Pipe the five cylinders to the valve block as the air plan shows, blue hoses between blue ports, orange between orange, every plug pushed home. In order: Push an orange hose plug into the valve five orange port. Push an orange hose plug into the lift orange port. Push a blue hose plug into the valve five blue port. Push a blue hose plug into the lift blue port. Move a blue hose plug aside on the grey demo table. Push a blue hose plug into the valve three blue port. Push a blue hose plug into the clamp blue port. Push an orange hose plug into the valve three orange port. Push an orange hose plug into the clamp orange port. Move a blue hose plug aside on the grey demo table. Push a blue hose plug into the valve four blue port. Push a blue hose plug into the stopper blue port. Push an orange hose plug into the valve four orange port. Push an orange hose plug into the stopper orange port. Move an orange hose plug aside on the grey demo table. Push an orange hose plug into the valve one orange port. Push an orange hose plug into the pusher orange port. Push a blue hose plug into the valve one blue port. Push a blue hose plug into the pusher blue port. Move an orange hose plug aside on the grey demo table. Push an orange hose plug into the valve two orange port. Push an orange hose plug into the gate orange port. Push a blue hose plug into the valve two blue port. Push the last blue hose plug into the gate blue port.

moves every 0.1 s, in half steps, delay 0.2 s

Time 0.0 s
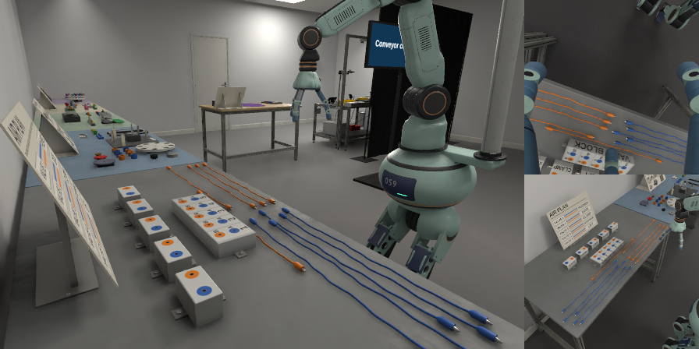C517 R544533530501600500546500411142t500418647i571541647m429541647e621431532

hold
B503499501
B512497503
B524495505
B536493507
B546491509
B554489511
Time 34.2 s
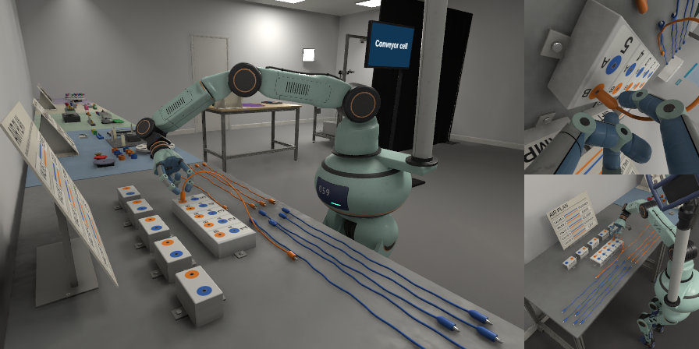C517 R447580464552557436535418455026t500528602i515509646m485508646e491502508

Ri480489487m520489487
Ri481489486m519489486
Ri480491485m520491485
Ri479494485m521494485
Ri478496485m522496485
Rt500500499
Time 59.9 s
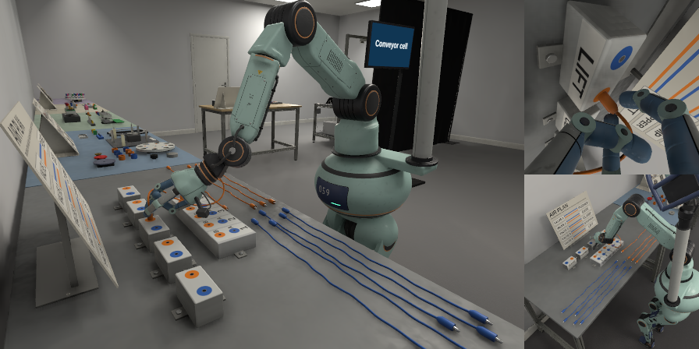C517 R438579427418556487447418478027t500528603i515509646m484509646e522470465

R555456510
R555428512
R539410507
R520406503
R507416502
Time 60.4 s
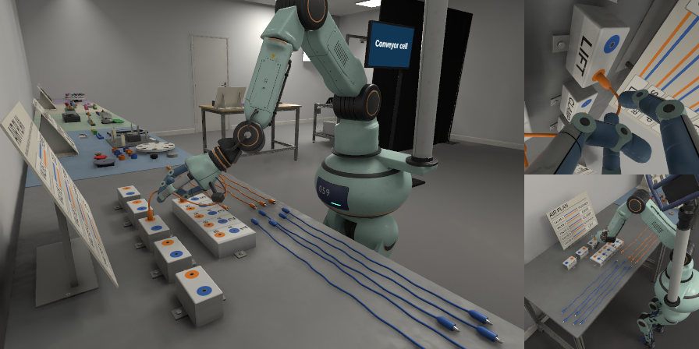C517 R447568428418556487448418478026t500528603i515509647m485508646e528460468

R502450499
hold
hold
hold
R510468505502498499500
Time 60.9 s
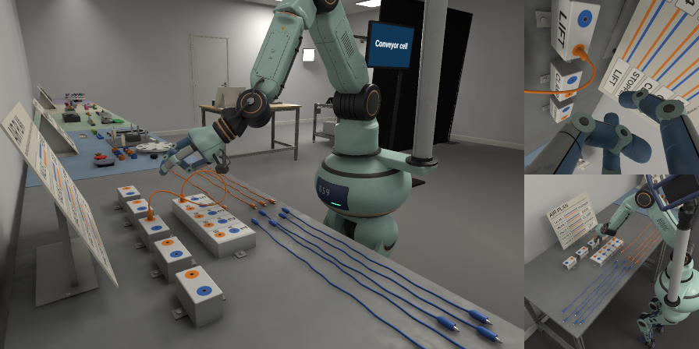C517 R449554428418556487447418478026t500528603i515509647m485508646e537449474

R527440509509492497500
R560450518530476489500
R589476527550462480500
R601492531559454476500
R603502532562452477500
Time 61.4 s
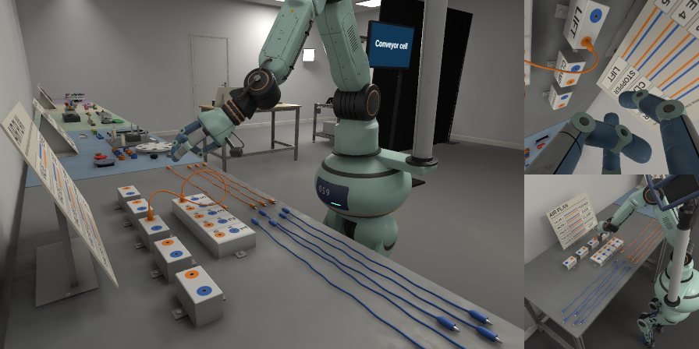C517 R459545431423563487446426459026t500528603i515509647m485509646e544442480

R605508532564452477500
R607512531565454474500
R605516532565454474500
R605522532563454475500
R603532532565454474500
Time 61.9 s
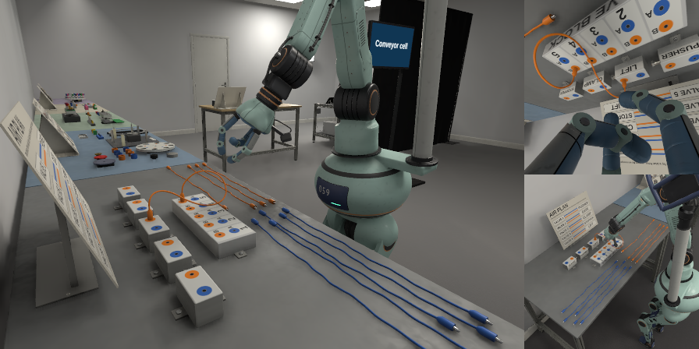C517 R488546439444583501465477409026t500528603i515509647m485509646e557433489

R598542530565454474500
R591560526565452474500
R581576524565452474500
R562590518563454475500
R545596511559458476500
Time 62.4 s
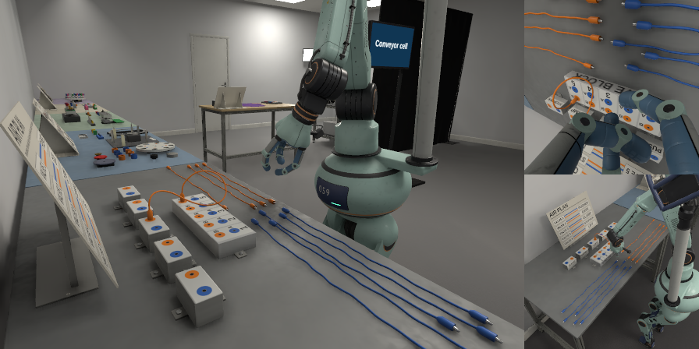C517 R515558448458586530510537407026t500528603i515509647m485508646e560435482

R531592508550466480500
R522580507536474487500
R517564506519486493500
R515550505
R507528502
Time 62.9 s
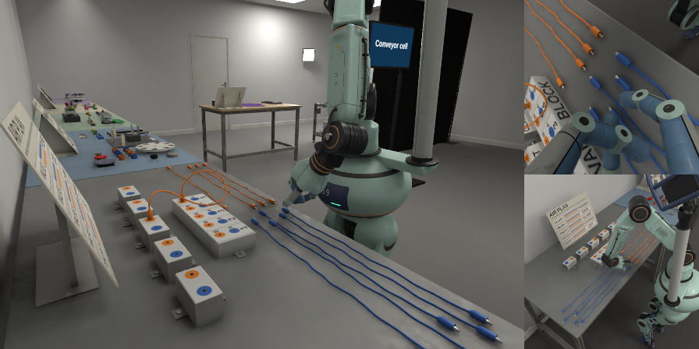C517 R525581451459574553544567441026t500528603i515509647m485509646e556454455

R503510501
hold
hold
R488504513500502500500
R475508526500506500500
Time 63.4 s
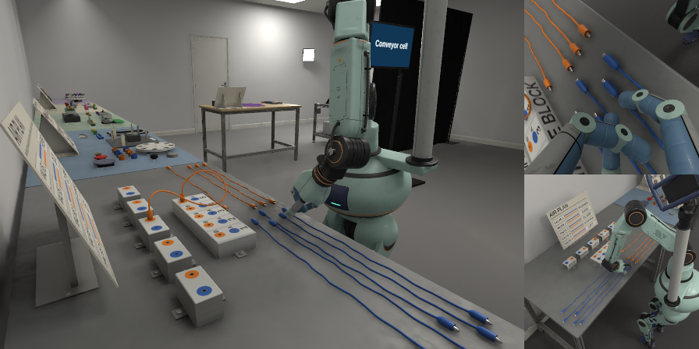C517 R526586451459574553545567441026t500528603i515509647m485509646e555459450

R471512530500508500500
R472512527500508500500
R483518517
R494526507500502500500
R501528502
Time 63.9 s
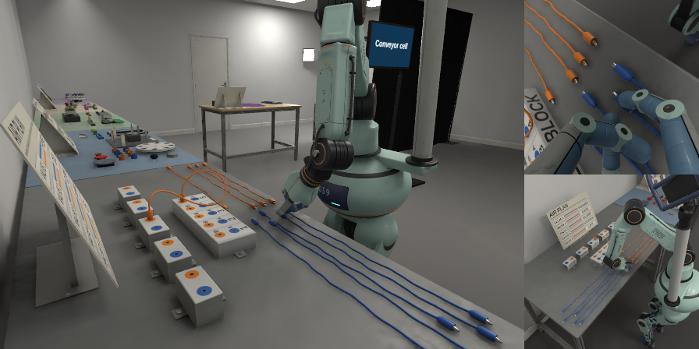C517 R520589457462574555542567439026t500528603i515509647m485508646e550460451

R500524500
R500514500
R500508500i501503501m500503502
Ri502507503m499507504
Ri502511504m499511505
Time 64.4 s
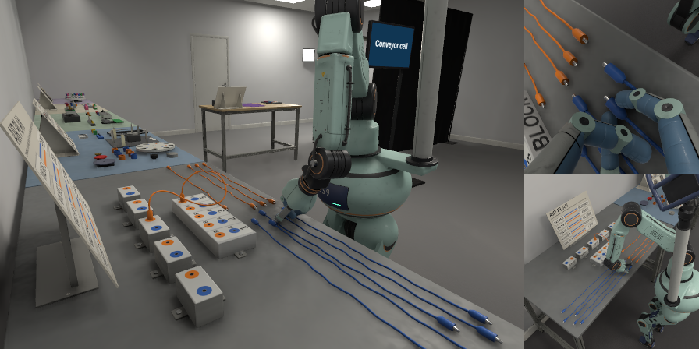C517 R520594458462574556541567439023t500528603i514505645m485505645e548464448

Ri503515505m497515505
Ri503518504m496518504
Ri504520503m494521503
hold
hold
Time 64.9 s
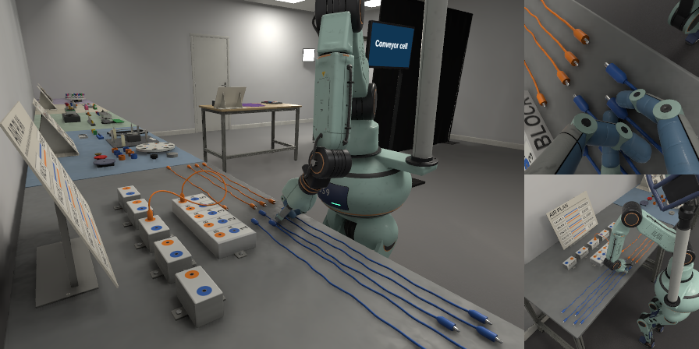C517 R520593458462574556541567439023t500528603i514507647m486507647e548464449

hold
Ri489493497m511494498
Ri481488488m519489489
Ri482490488m518491489
Ri484496491m515497492
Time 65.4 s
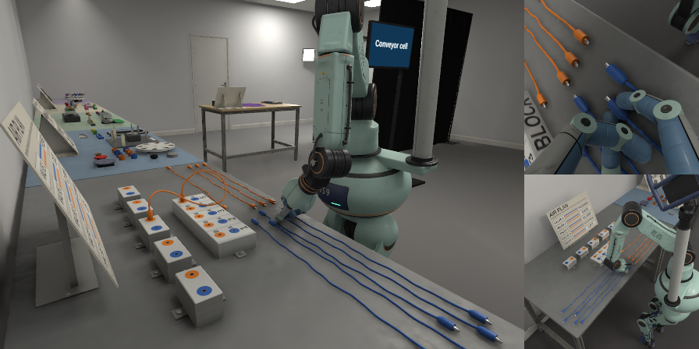C517 R520594458462574556541567439020t500528603i512505646m488505646e548464449

Ri485499493
hold
Rt500500499i486499493
hold
hold
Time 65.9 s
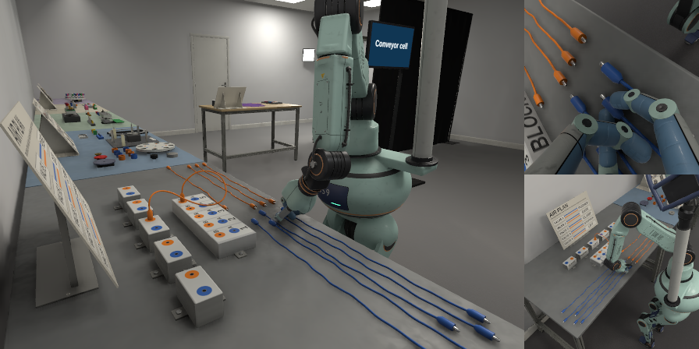C517 R520594458462574556541567439018t500528603i511501644m488500645e548465448

Ri487498494m512499495
Ri481495488m519495488
Rt500500501
Rm519496488
Rm519498490
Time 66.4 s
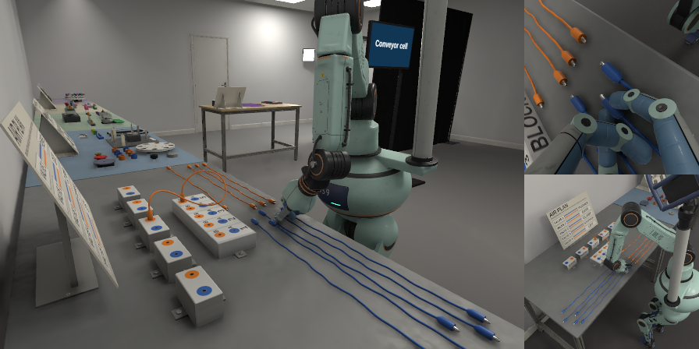C517 R520594458462574556541567439018t500528602i511500644m488499644e548465448

Rm518499490
Ri481498489
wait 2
Rt500500499i481496488m520497488
Ri480496487m520497487
hold
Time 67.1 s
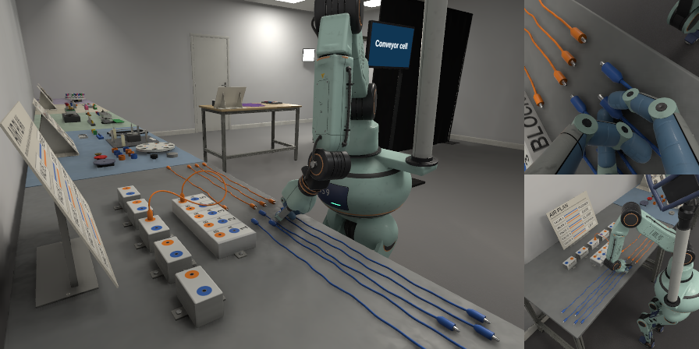C517 R520594458462574556541567439018t500528603i511499643m488498643e548465448

Rm520498488
Rt500500501i480498488
Rm519499489
hold
hold
hold
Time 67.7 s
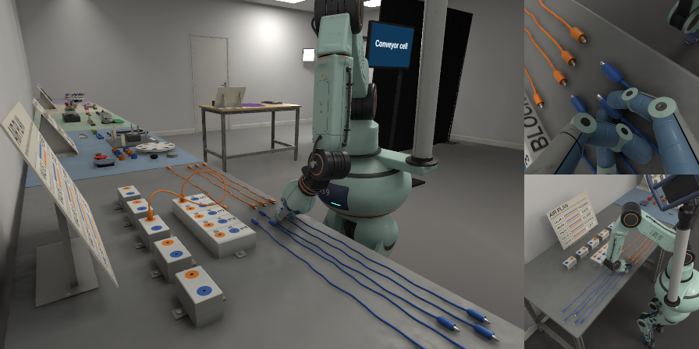C517 R520594458462574556541567439018t500528602i511497642m489497642e548465448

hold
R500474500496500501500
R498444501492502501500
R494420507486516490500
R485410516481534477500
R467416538475550467500
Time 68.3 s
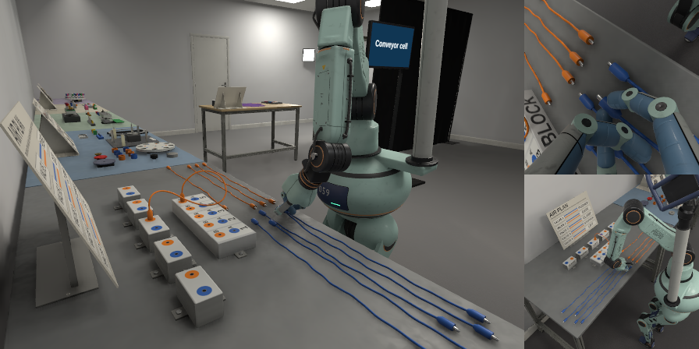C517 R520589458462576554541565436018t500528603i511497642m489497642e550459452

R450430557471560462500
R442448568465564464500
R440460575460564468500
R440468581456560473500
R441472583453558481500
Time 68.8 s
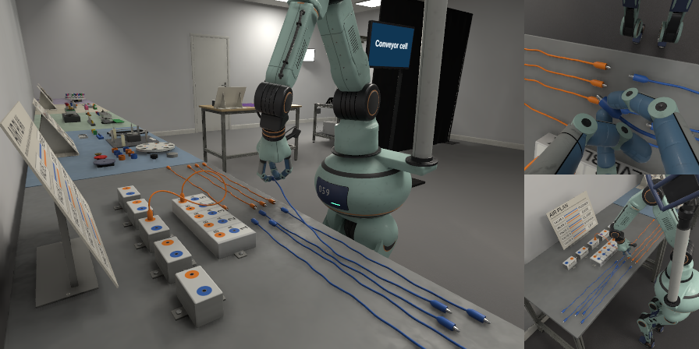C517 R513569469509592538519536408018t500528603i511497642m489497642e544441482

R444474585448558491500
R444474585445556501500
R438474580443554514500
R429474567446548526500
R416474533448536538500
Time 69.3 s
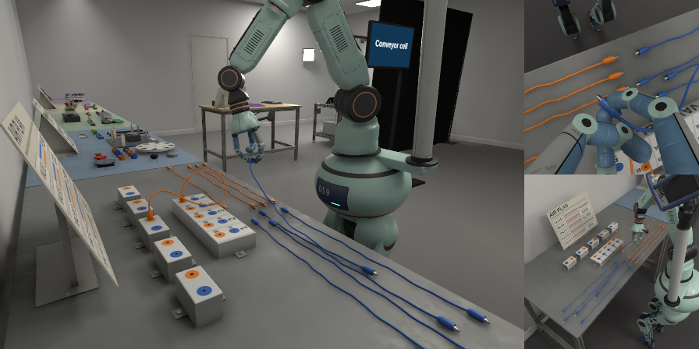C517 R498561490527594479468488406018t500528603i511497642m489497642e539437506

R406476494451524548500
R413484453461512551500
R424494426468506552500
R435508409474502552500
R438522408481502547500
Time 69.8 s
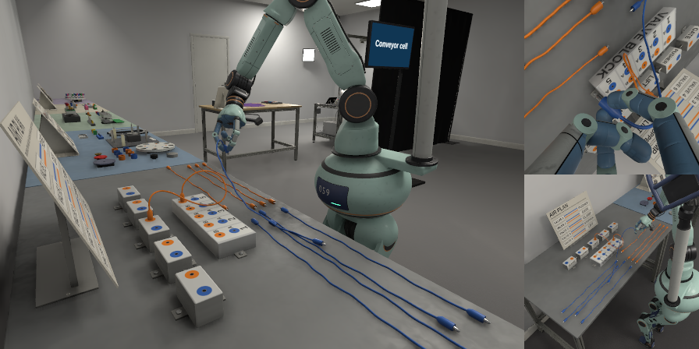C517 R474554493484575435459435436018t500528603i511497642m489497642e535439518

R449546419489496528500
R464568437496490506500
R480578456498492494500
R492576471498494490500
R498564482499496492500
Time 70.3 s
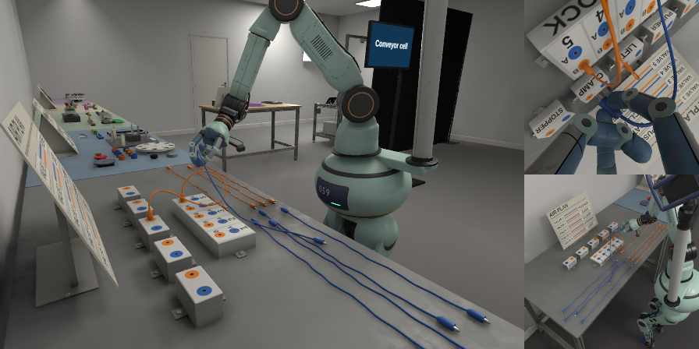C517 R457562473465557426483418446018t500528603i511497642m489497642e520450513

R500550487500498494500
R500530494
hold
hold
hold
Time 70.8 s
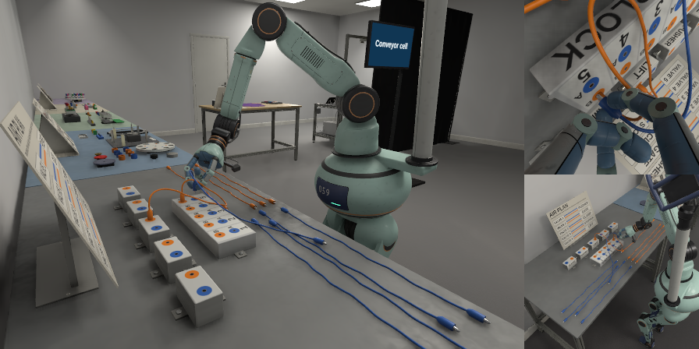C517 R456578468471558424479419446018t500528603i511497642m489497642e509462512

hold
R500508494496500499500
R499516492494500500500
R498512494494502500500
hold
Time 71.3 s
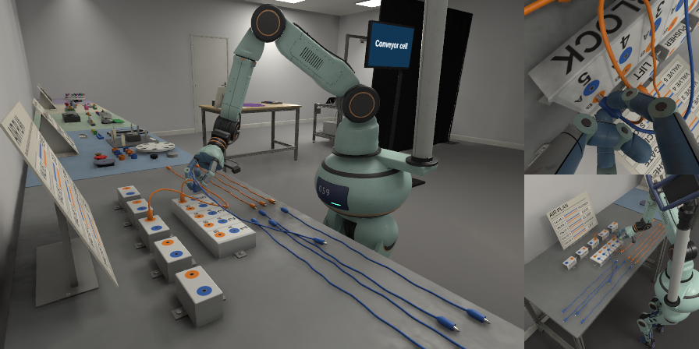C517 R456579468471557423479418447018t500528603i511497642m489497642e508462512

R500500500500500500500
hold
hold
R499504498
R499510498
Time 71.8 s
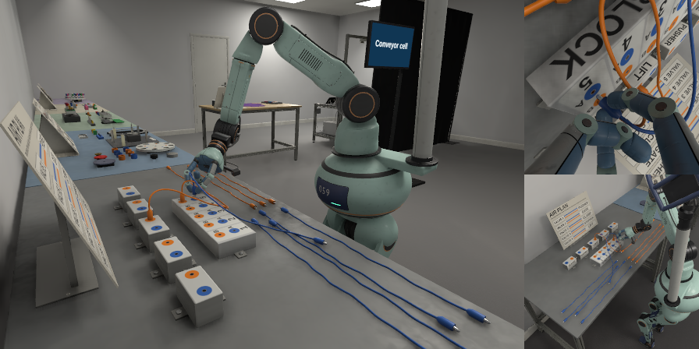C517 R456580467470555422479417449018t500528603i511497642m489497642e507464512

R500514500
R500516500
R501516502
R501518502
R500518500
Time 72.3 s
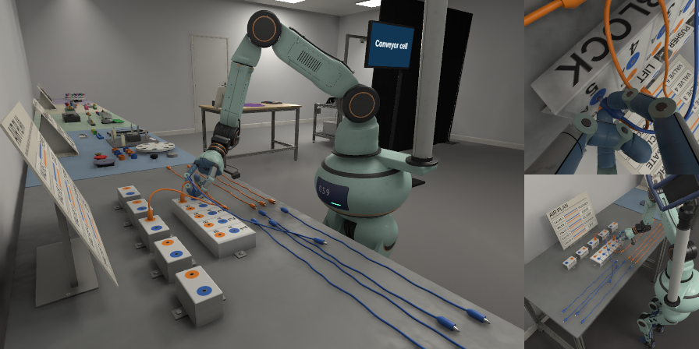C517 R456582467470555422479417449018t500528603i510498642m489498642e506466512

hold
R501504497
R501498496
hold
R499500498
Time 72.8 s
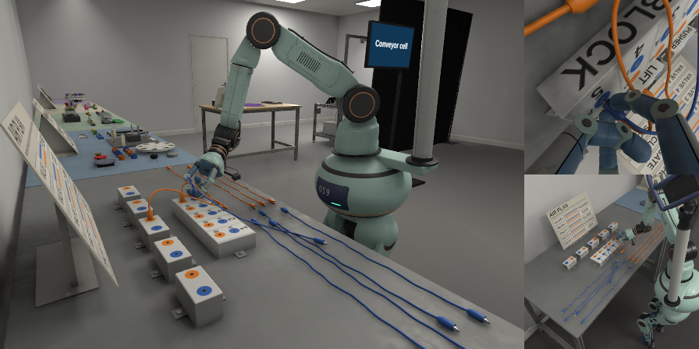C517 R456583468470555422479417449018t500528603i510501642m488500642e505467512

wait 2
Ri499502499m502502498
Ri510506499m490506499
hold
Ri510506498m490506498
Ri504505503m497505502
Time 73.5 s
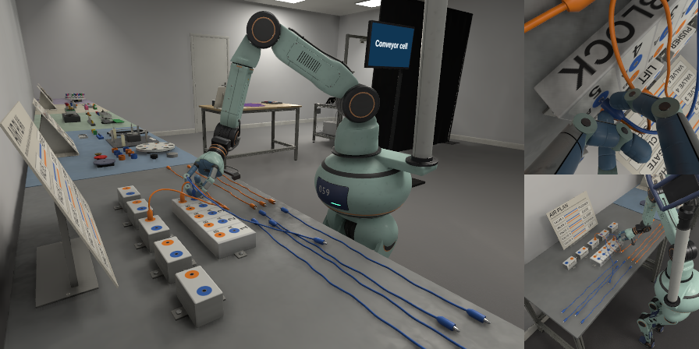C517 R456583467470555422479417449021t500528603i512501641m486501641e505467512

Ri498503504m503503504
Rt500500499i494501503m508501503
Ri495500503m506500503
Ri497500502m503501502
Rm501501502
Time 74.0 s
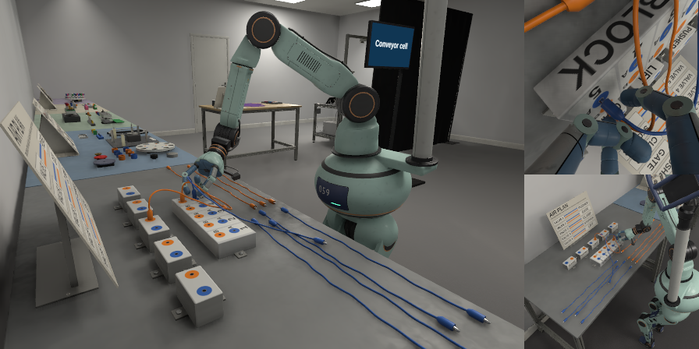C517 R456583467470555422479417449030t500528602i518508644m481508644e505467512

hold
Rt500500501
R500498500
R502488506
R504480511
R503484509
hold
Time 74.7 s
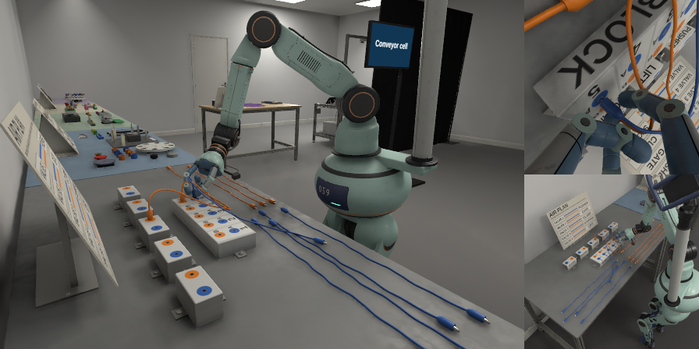C517 R456582468470555422479417449026t500529603i515508646m485509646e506466512

hold
hold
Ri490495499m508495500
Ri480489487m520489487
Ri480489487m520489487
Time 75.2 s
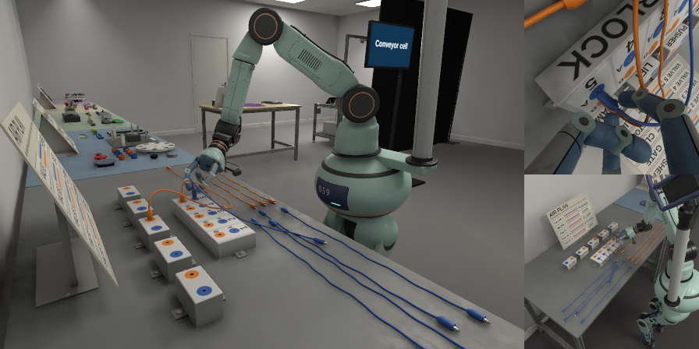C517 R456580469470555422479417449026t500528603i515508646m485509646e507464513

Ri480490486m520489486
Ri479494485m521493485
Ri478496485m522495485
Rt500500499
hold
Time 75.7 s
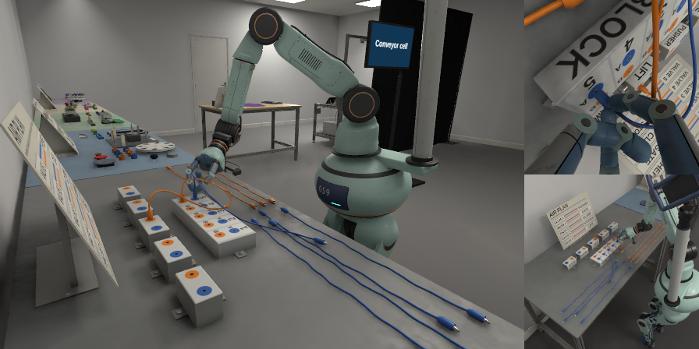C517 R456580469470555422479416449015t500528603i508500642m491501643e507464513

Rm521495486
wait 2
R497504499
R497506497
R499512498
R500520500
R501526502
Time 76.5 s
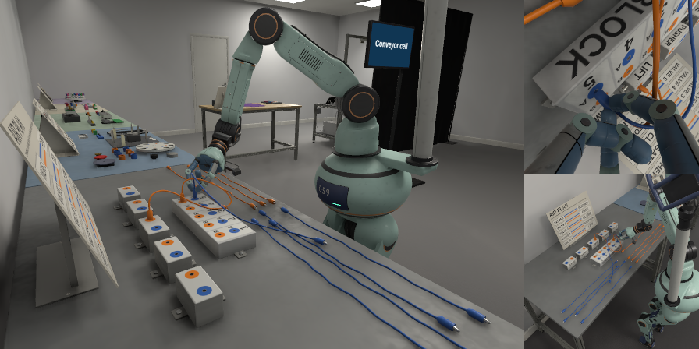C517 R456580469470555422479416449015t500528602i508501642m491501643e507465512

R501528504
R501524502
R500520500
R499510496
R498500494
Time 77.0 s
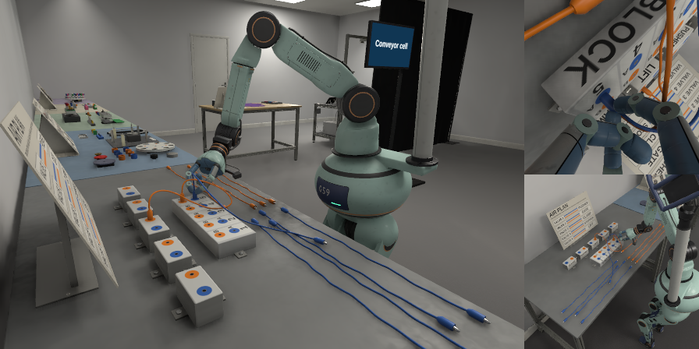C517 R456582469470554422479416450018t500528602i508507643m491508644e505467513

R498500494
Rt500500501i478492485m521491486
Ri478494486m521493487
hold
Ri496500497m505499496
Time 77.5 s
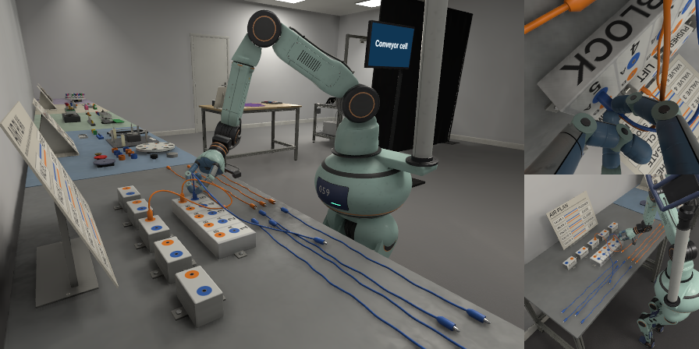C517 R456582469470555422479416449016t500528602i508504642m490505643e506466513

Rt500500499i510505499m490505499
hold
Ri510505498m490505498
Ri507504502m495503501
Ri501501505m501500504
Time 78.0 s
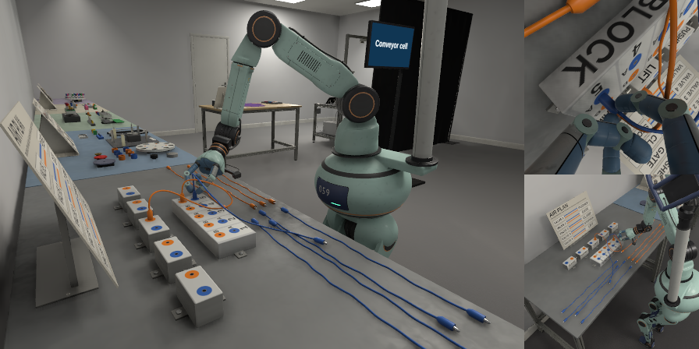C517 R456582469470555422479417449025t500528602i514507641m485508642e506466512

Rt500500501i495498503m506498503
Ri495498503m505498503
hold
hold
hold
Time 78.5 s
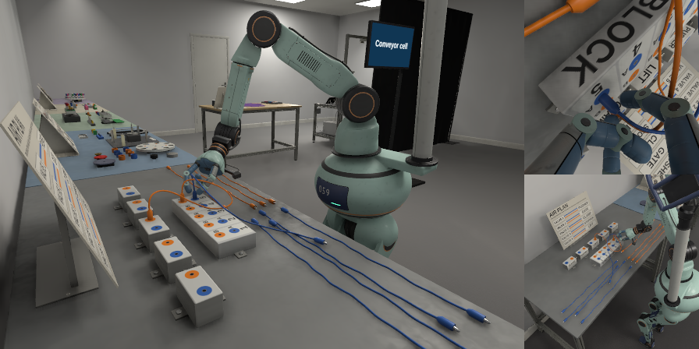C517 R456582469470555422479417449028t500529602i516509645m484509645e506466512

R508484523
R516466543
R518448549
R516432543
R510422526
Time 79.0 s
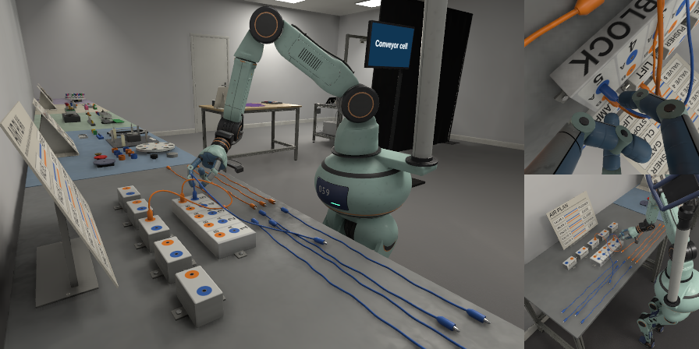C517 R458577474470555422479417449026t500529603i515509646m485509646e508463515

R503416509
R501422502
R498434501
R498462501
hold
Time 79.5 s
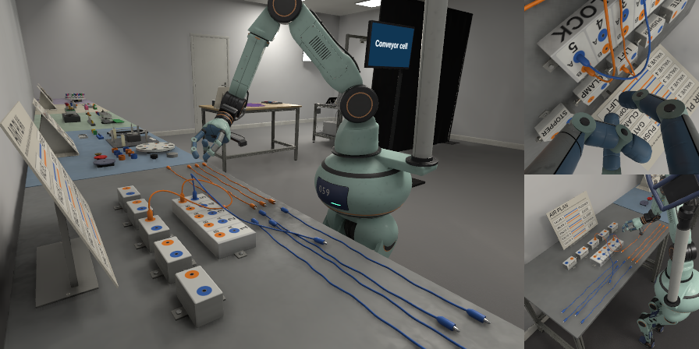C517 R460557479470556422479417449026t500529603i515509646m485509646e522448517

R499500498
hold
R500500500
hold
R517500487499498498500
R548498468498494494500
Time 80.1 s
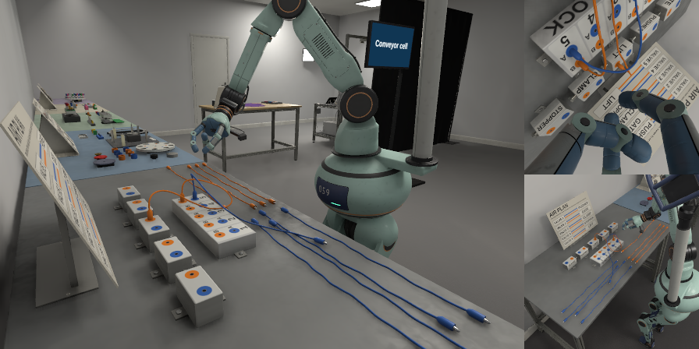C517 R460554479470555422479417449026t500528603i515509646m485509646e525446517

R571496450497496480500
R584494439494506455500
R589494435495516434500
R589494435499522422500
R589494435505524420500
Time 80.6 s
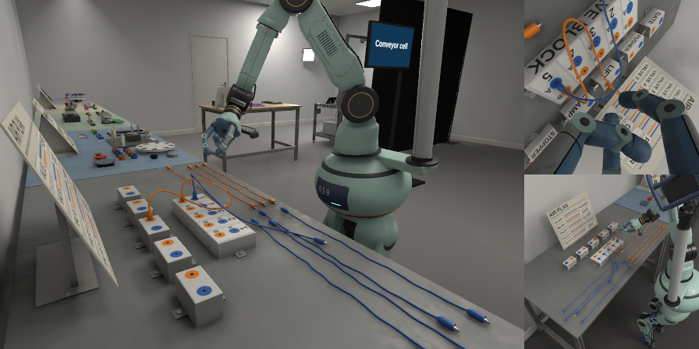C517 R474553469480557420465420451026t500528603i515509646m485509646e530442512

R591494435509526420500
R594494431513526421500
R595498429520526422500
R595504429527524424500
R593516430534524426500
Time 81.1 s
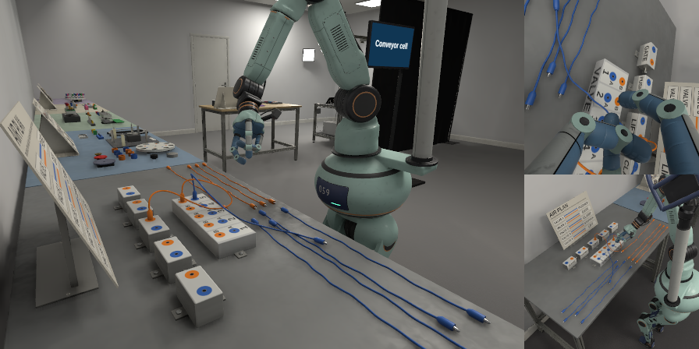C517 R499551451508565425412470465026t500529603i515509646m485509646e540437504

R587534434540526430500
R575552443547528436500
R560568455551532441500
R541582466553536447500
R528588477552536455500
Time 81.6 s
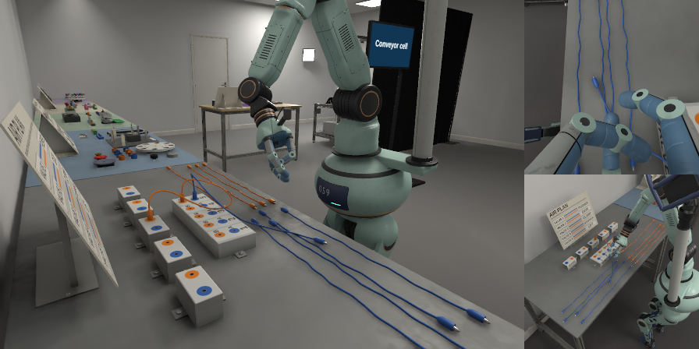C517 R524559433538572443409541491026t500529603i515509646m485509646e541439492

R521584482546532464500
R516574486533522475500
R512560491519508487500
R509540495507500495500
hold
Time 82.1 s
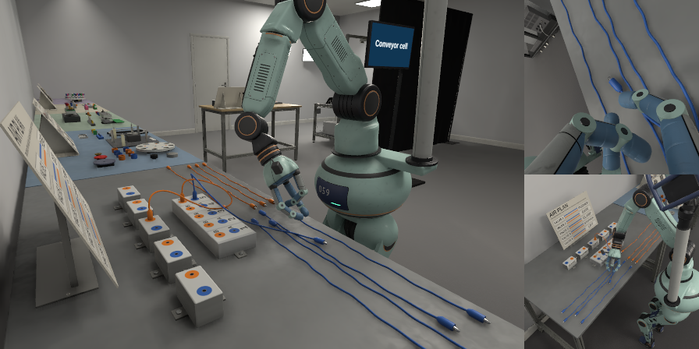C517 R532581427554575462436566538026t500528603i515509646m485509646e528455475

R500504500500500500500
hold
R500500500
R509502495500502500500
R525506487500506500500
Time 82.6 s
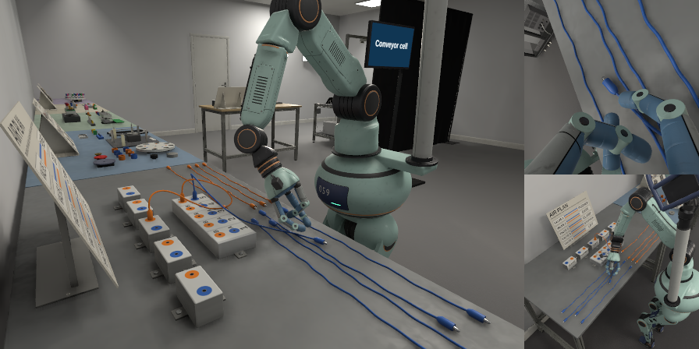C517 R534586426557574464437567540026t500528603i515509646m485509646e525460472

R536510482500510500500
R538512482500512500500
R529516485500510500500
R514522493
R503526497
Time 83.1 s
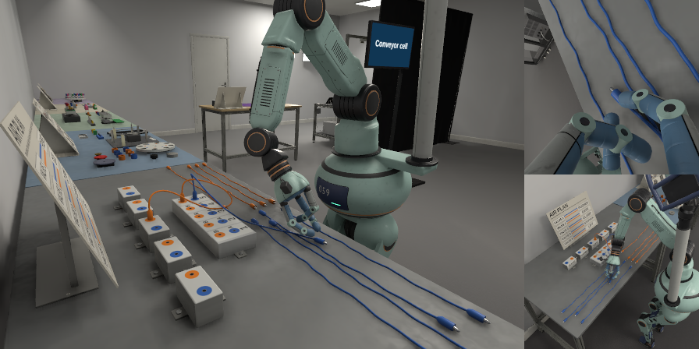C517 R540588423554574461440567544026t500529603i515509646m485509646e528460469

R500528500
R500520500
Rm500501501
Rm501504502
Rm501507503
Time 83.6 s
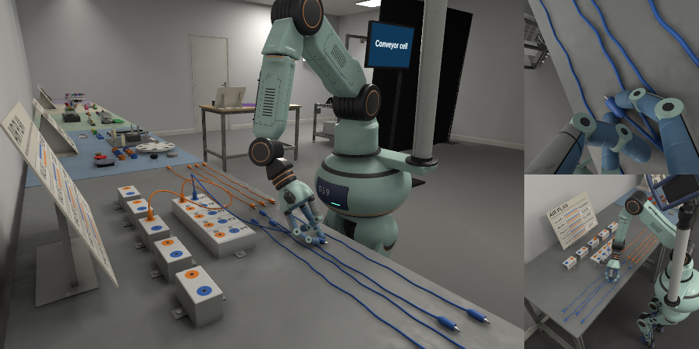C517 R541593422553574459441567545024t500528603i514504645m485506645e526464466

Rm500510504
R504508499m499513504
Rm497516504
Rm495519503
Ri500504502m493522503
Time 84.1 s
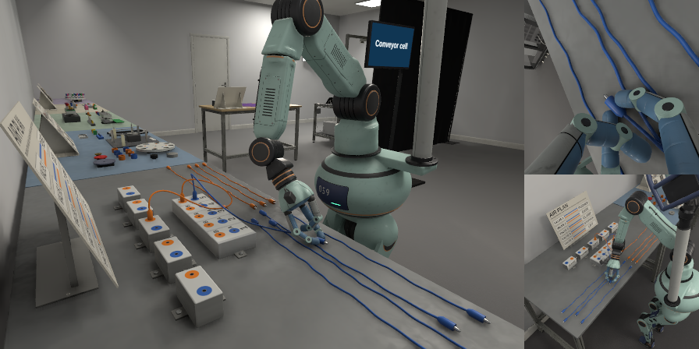C517 R541593422553574459441567545023t500528603i515504645m487506646e526464466

Rm491524502
Rm491524503
Rm489525503
R500508500m488525505
R500500500m490524505
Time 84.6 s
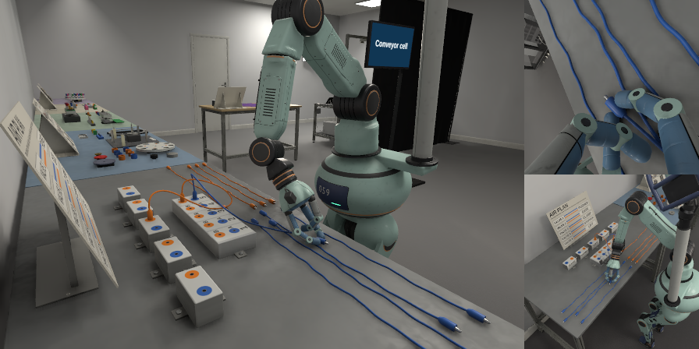C517 R542593421553574459441567545024t500528603i514505645m486508645e526464466

R501492502m493521505
R502494506m494517505
R505500509m494510504
R509502514m493502504
R513502519m491495504
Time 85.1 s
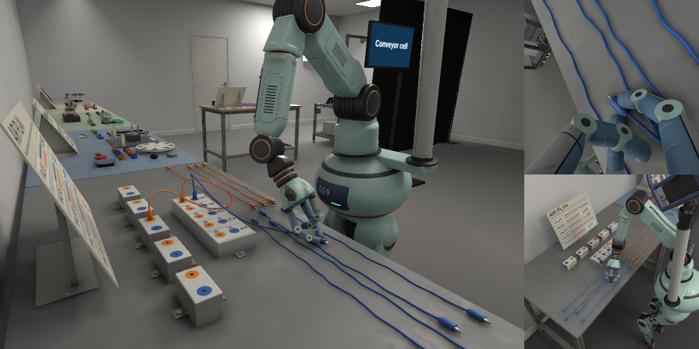C517 R542591422553574459441567545029t500529603i515508647m486516647e527462467

R512504515m490489503
Rm493486499
Rm501489496
Rm507500497
R500500500500498500500m507507498
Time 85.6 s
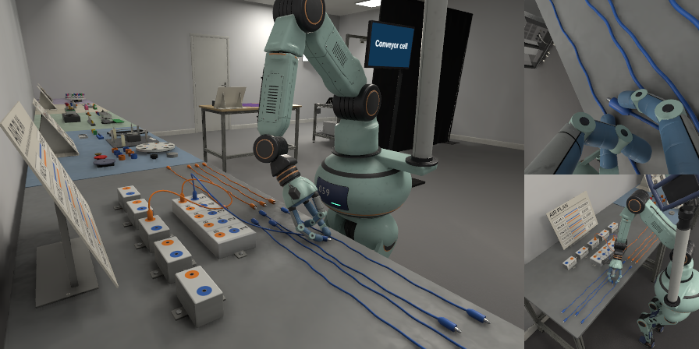C517 R544592425553574459441567545030t500529603i515508647m477505650e527461468

R499500498500486500500
R499502498500474500500m502504500
R499504496500468500500m501502500
R499504496500468500500
R497510499500480500500
